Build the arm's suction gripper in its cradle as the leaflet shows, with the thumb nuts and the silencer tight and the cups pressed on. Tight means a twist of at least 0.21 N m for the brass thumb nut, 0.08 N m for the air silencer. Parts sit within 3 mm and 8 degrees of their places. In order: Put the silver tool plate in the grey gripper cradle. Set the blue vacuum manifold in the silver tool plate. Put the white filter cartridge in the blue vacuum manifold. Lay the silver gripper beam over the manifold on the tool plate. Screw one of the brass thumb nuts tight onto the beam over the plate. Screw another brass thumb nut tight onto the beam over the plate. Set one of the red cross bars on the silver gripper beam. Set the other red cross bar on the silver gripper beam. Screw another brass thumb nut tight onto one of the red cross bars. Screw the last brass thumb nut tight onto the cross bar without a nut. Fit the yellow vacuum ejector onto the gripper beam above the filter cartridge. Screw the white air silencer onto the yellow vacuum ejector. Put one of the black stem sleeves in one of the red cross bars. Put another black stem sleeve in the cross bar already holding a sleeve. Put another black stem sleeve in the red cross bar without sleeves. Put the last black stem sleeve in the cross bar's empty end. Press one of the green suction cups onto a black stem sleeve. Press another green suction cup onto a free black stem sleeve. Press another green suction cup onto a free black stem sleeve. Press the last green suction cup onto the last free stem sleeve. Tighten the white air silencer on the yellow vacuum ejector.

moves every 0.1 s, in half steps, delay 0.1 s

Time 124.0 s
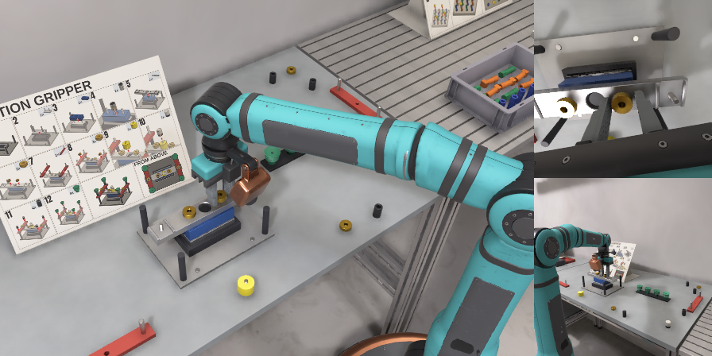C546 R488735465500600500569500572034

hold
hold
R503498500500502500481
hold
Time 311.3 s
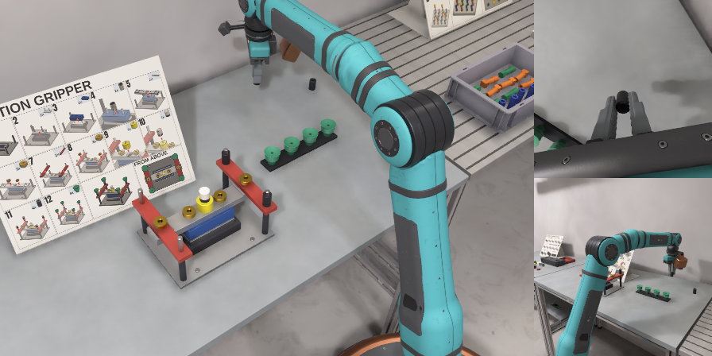C546 R505736570500600500490500599018

R440448377500498500500
R440448379
R438448379
R439446379
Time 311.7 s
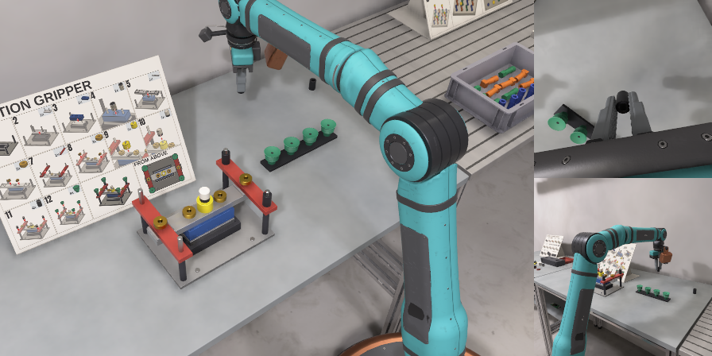C546 R494728550501600501489499599018

R441448379
R441448377498498502500
R441454377
R439462376
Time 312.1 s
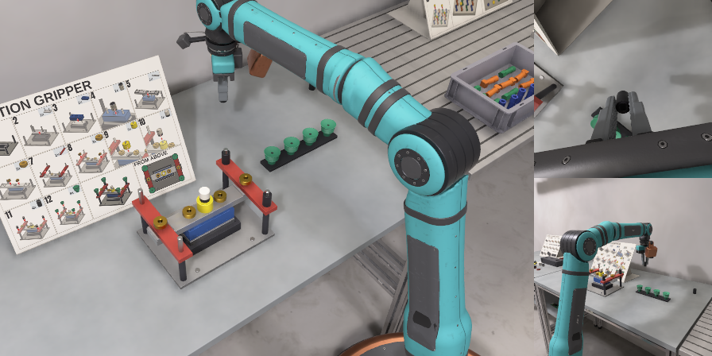C546 R485721532501600501489499599018

R438474374
R437484372
R437490372500498500500
R437492372
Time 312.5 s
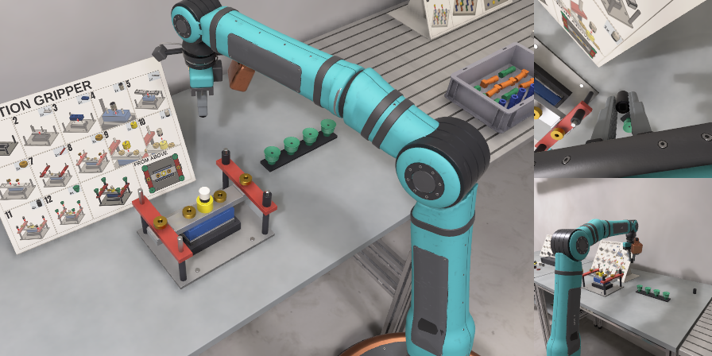C546 R475716511501600500488500599018

R437494372
R437492371498498502500
R438492371
R436494371
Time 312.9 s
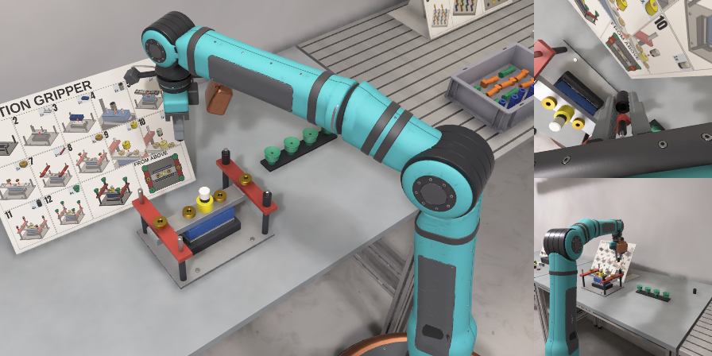C546 R463715487501600501487499599018

R436496371
R438498375
R449502394
R462508422
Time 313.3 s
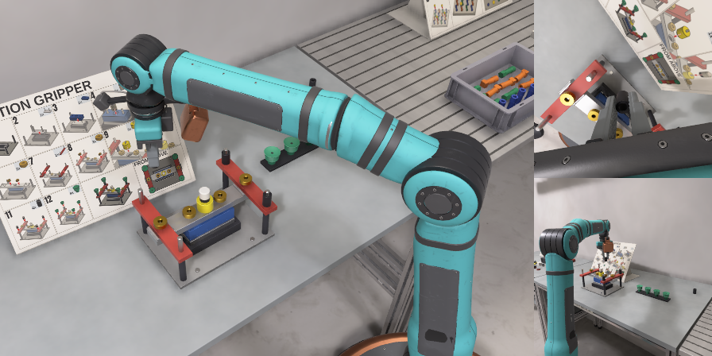C546 R452715466501600501487500599018

R478508455
hold
hold
R502498498500498500500
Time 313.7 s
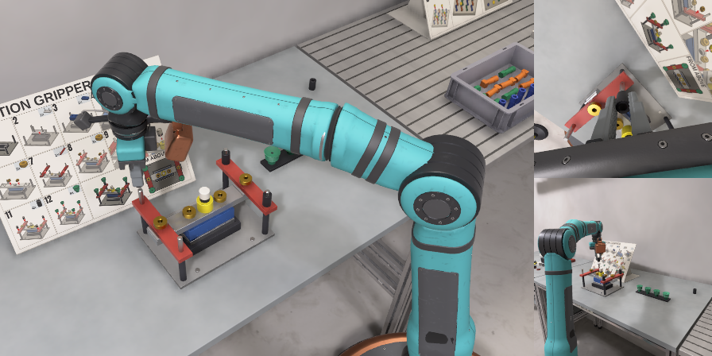C546 R448716459500600500487500599018

hold
hold
hold
hold
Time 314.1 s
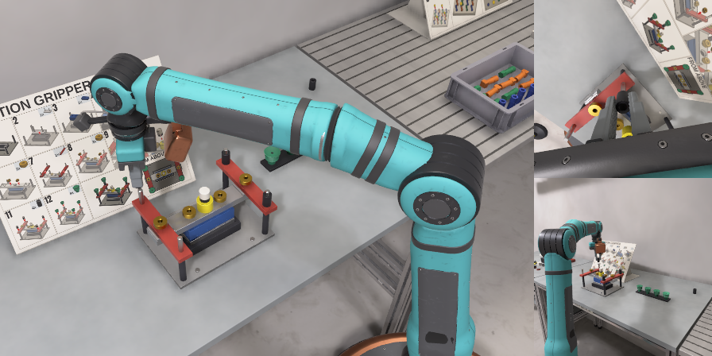C546 R448716459501600500486500599018

hold
R506496501
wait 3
R504498501
hold
hold
R502506498
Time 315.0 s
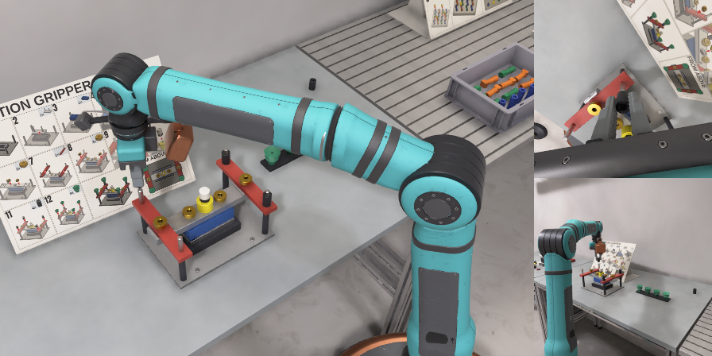C546 R448716459501600500486500599018

R502514498
R502520498500500502500
R504524501
R504530501
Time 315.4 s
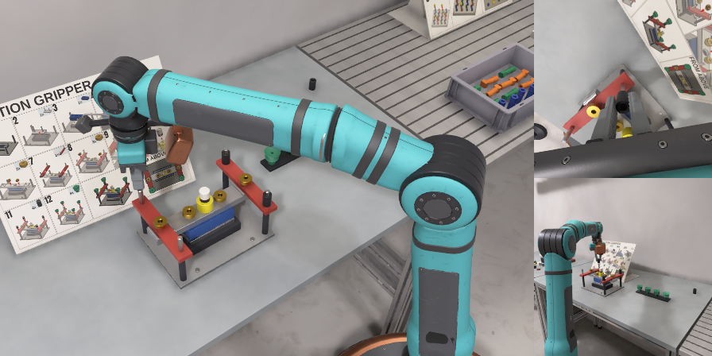C546 R448719459500600500486500599018

R504538501
R502544500
R502544500
R504536501
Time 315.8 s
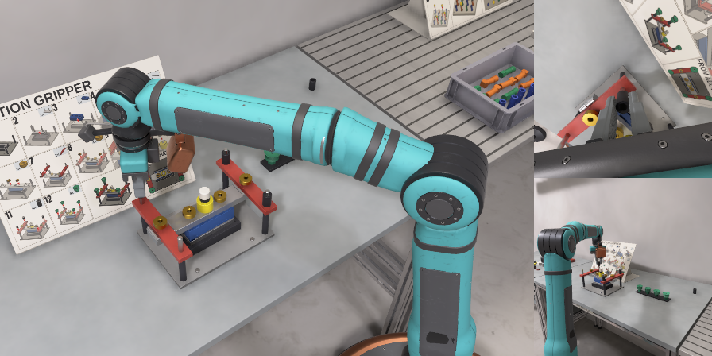C546 R448725459500600500486500599018

R504524501
hold
hold
hold
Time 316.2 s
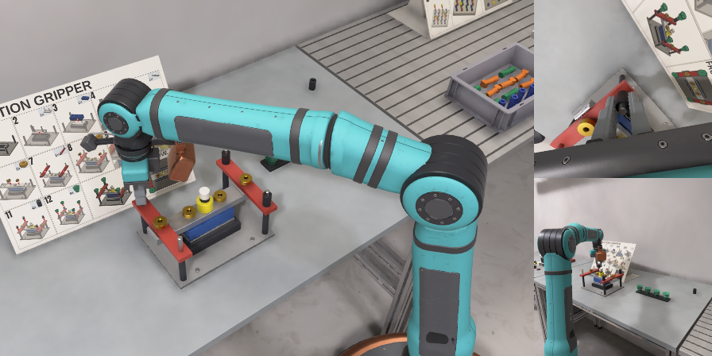C546 R448730459500600500486500599017

R502500498500500500512
hold
R502500498
hold
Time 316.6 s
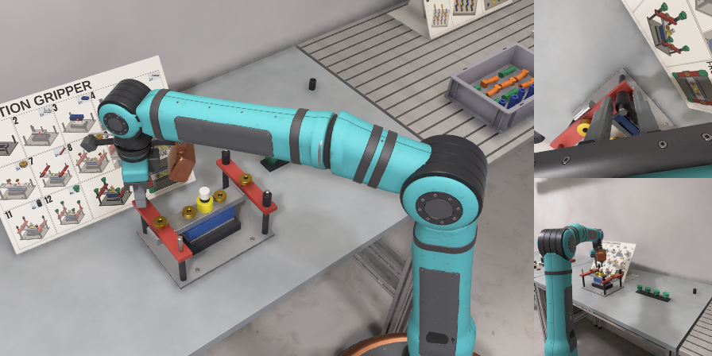C546 R448730459500600500486500599029

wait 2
R504472501
R505446505
R521428523
R540430548
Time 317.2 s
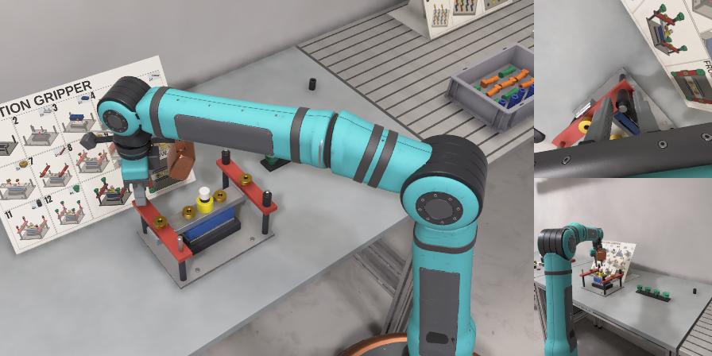C546 R449727459500600500486500599029

R562456577
R575484598
R583506609
R585516613
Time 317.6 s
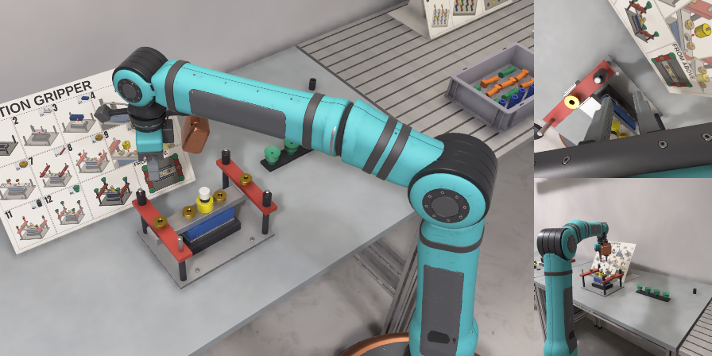C546 R458719472500600499486500599029

R587520613502498498500
R587522613
R586522614
R588524614
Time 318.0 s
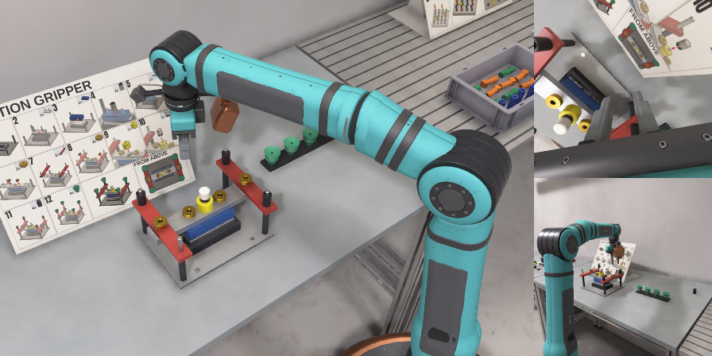C546 R470722488500600500485500599029

R588524615500498500500
R588522613
R588522613
R587522613
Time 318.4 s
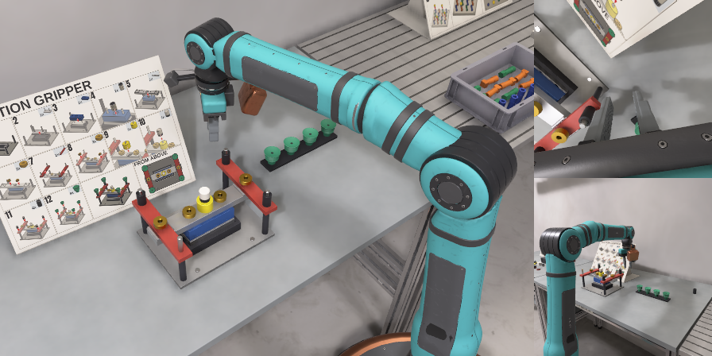C546 R486727509499600499484501599029

R585524613
R585524613
R587524613502498498500
R587524613
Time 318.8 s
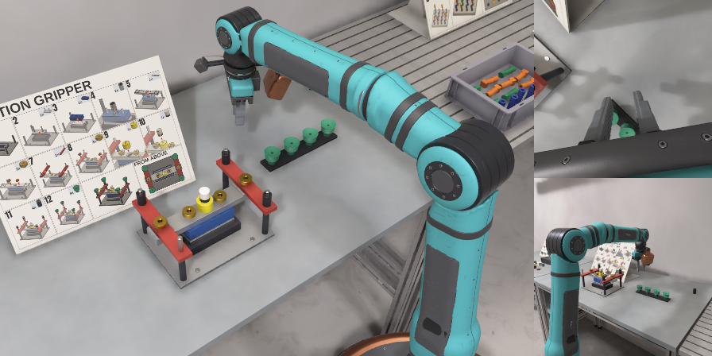C546 R498730526499600499484501599029

R587524614
R586522614
R586522614
R586524614
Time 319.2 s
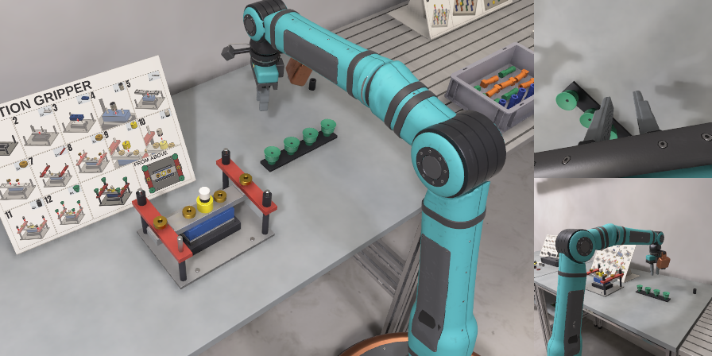C546 R514735547500600499483501599029

R586524614502498500500
R584524614502498500506
R586522613
R585522613
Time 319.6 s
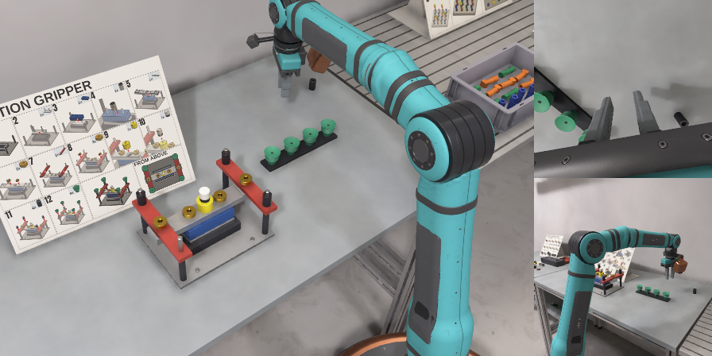C546 R528739566499600499482501598035

R585524613
R582524608502498498500
R569520592
R552514569
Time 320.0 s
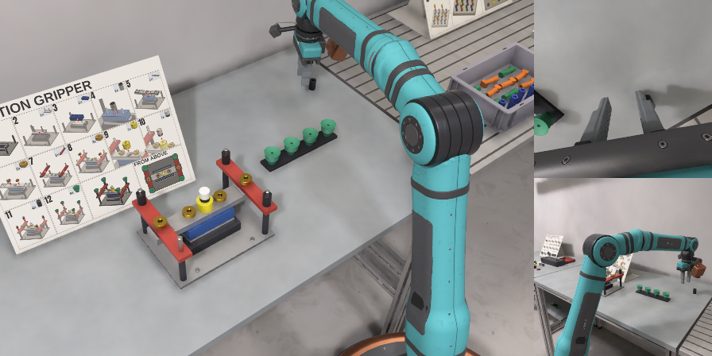C546 R542743585499600499481500598035

R531508541
hold
hold
hold
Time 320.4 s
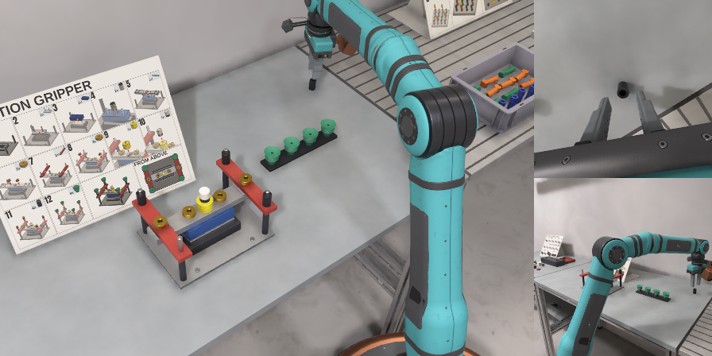C546 R547745592499600500481500598035

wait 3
R497496495
hold
R497496495
hold
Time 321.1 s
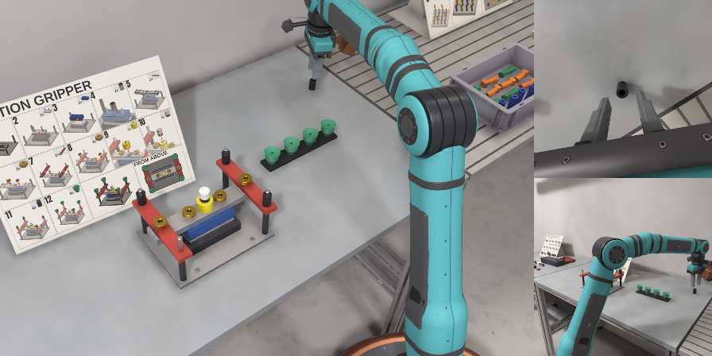C546 R547745592500600500481500598035

hold
R498516498
R499532496498500500500
R499546496
R500546498
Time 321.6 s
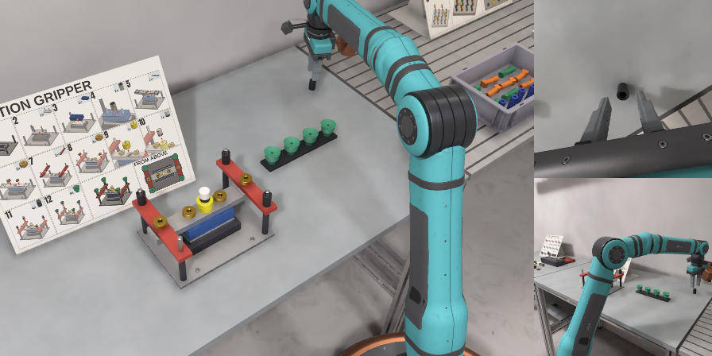C546 R546748592500600500481500598035

R500534498
R500522498
hold
hold
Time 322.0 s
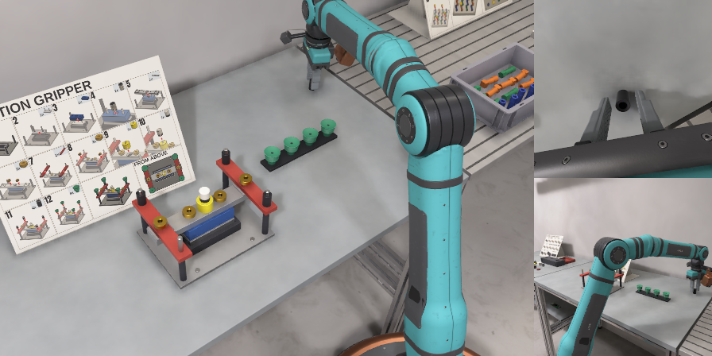C546 R546754592500600499481501598035

hold
R500498498500500498478
hold
hold
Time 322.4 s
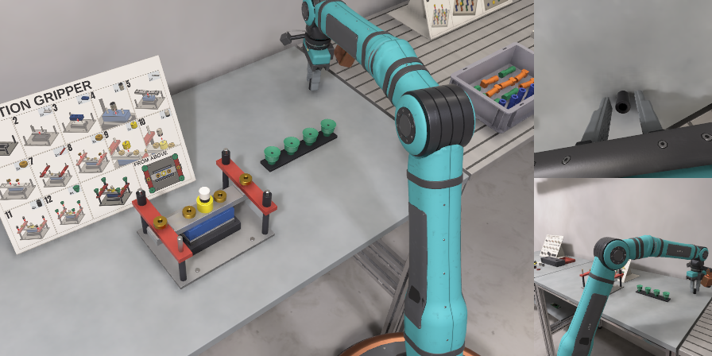C546 R547755592500600499481501598019

hold
hold
R499498496502500500495
hold
hold
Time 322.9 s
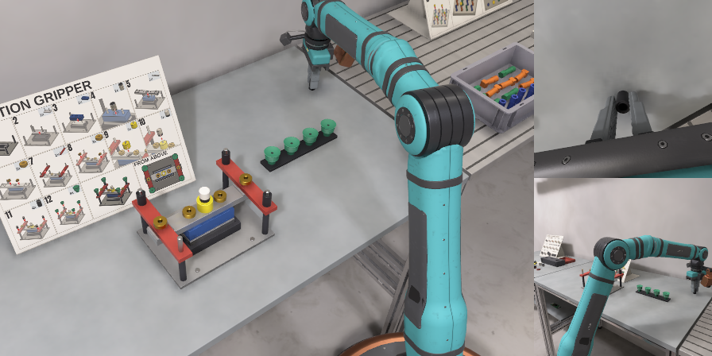C546 R546755592500600500481500598018

R500498498
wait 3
R497474493
R493452482
R477438449
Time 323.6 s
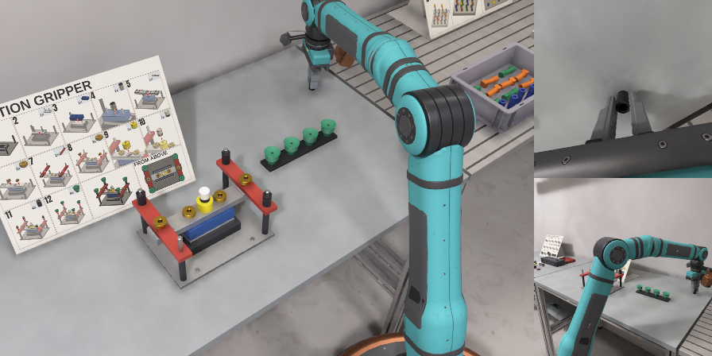C546 R546753592500600500481500598018

R462440413
R448450386500498500500
R442456375
R443460375
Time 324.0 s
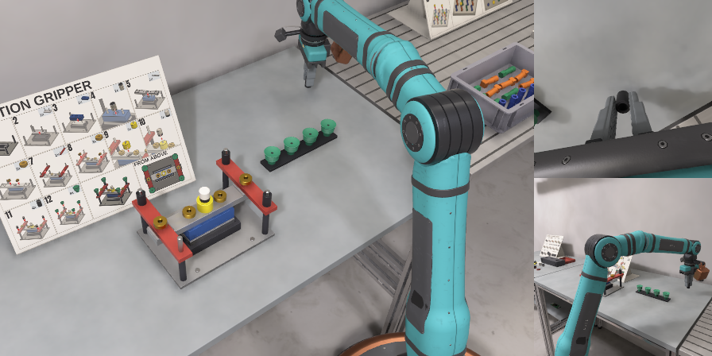C546 R540744578501600501481500598018

R441460374
R442460372
R442460372
R442460372
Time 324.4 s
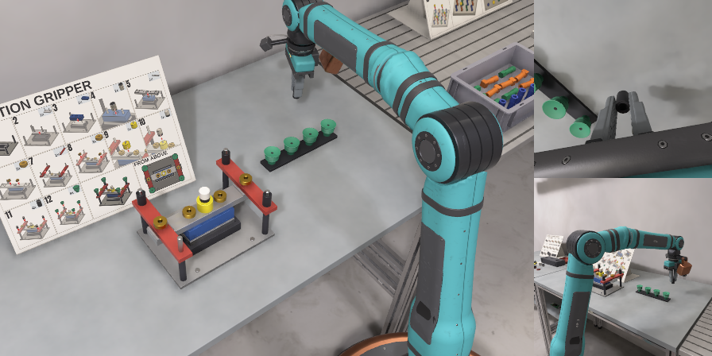C546 R532739560501600500480500598018

R441460374
R442462372
R442460372498498502500
R444460373
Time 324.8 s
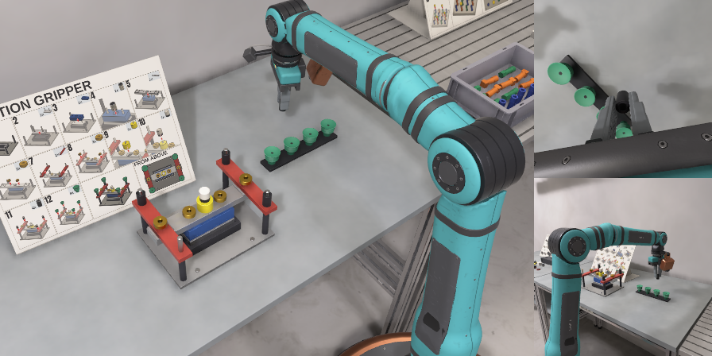C546 R521732537501600501480500598018

R444460374
R442462374
R442460374
R443460372
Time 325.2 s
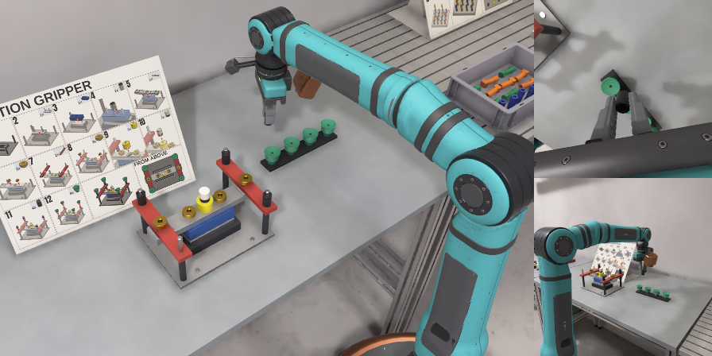C546 R512726519501600500480500598018

R442460374
R442462374
R442464374
R441468371
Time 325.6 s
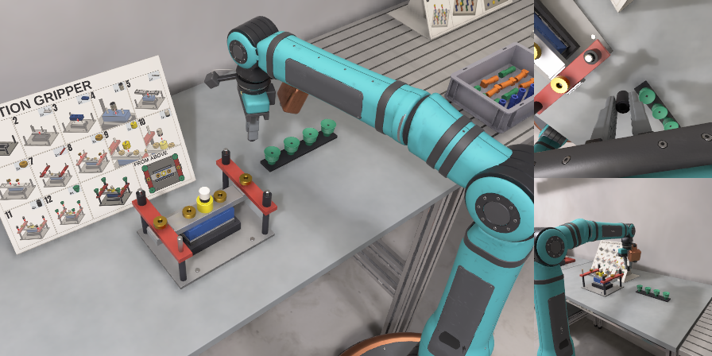C546 R502720495501600500480500598018

R441474369
R441480369498498502500
R441482369
R441486369
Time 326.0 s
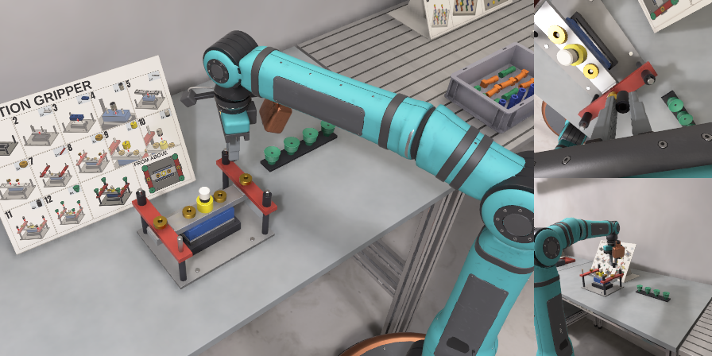C546 R493716477501600500480500598018

R440490369
R440496369
R440498369
R440498369
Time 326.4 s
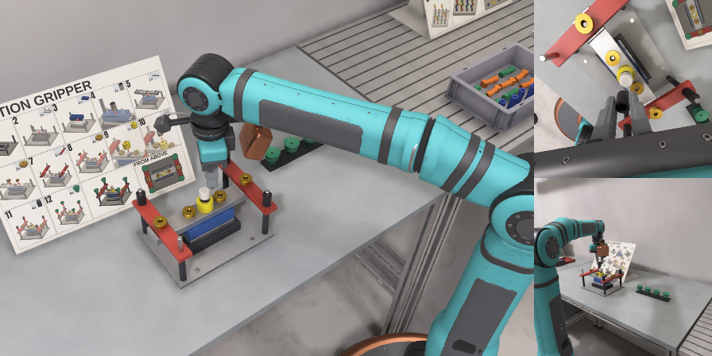C546 R482715452500600500479500598018

R441498373498498500500
R451504393
R464510419
R480510453
